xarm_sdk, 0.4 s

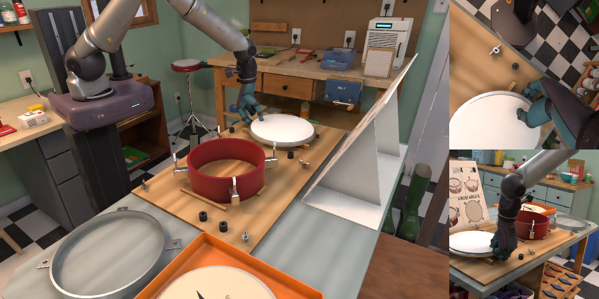R 430 396 42, 68 11 -72, -71 -12 -69, 17, tips 16 32 123, 24 65 125, 6 64 124, -10 40 65, -21 39 59. Base. Camera 1039 -318 469, -64 58 -50, 69 72 -5
arm.set_servo_cartesian([430.2, 395.6, 42.1, -136.3, -0.2, -80.4])
arm.set_gripper_position(154)
arm.move_thumb(15.6, 32.3, 122.5)
arm.move_index(23.5, 65.1, 124.6)
arm.move_middle(6.2, 64.3, 124.4)
arm.move_ring(-9.7, 40.0, 65.4)
arm.move_little(-21.2, 39.0, 58.6)
base.move(0.0, 0.0, 0.0)

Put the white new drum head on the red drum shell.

arm.set_servo_cartesian([430.2, 395.7, 55.4, -119.4, -0.2, -80.5])
arm.set_gripper_position(0)
arm.move_thumb(19.8, 68.8, 104.5)
arm.move_index(21.0, 42.6, 116.3)
arm.move_middle(5.0, 44.6, 115.6)
arm.move_ring(-9.6, 40.0, 61.3)
arm.move_little(-20.1, 39.0, 54.9)
base.move(0.1, -0.1, 0.0)
